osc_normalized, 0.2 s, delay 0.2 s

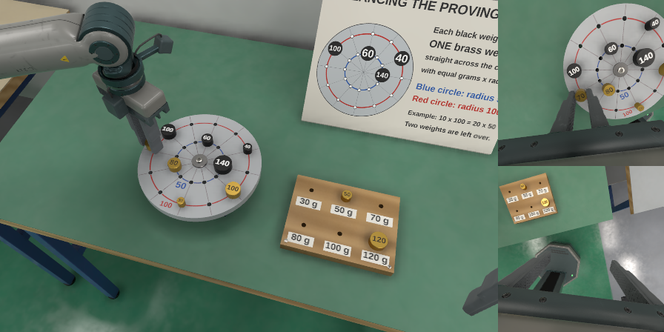R 476 -230 307, 0 0 -100, 0 -100 0, 128. L 494 405 99, 0 0 -100, 0 -100 0, 23. Base. Camera 260 -47 721, 42 35 -84, 62 -79 -2

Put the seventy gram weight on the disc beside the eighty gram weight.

[0.000, 0.000, 0.000, 0.000, 0.000, 0.000, -1.00, 0.000, 0.000, -0.024, 0.000, 0.000, 0.000, 0.98, 0.000, 0.000, 0.000]
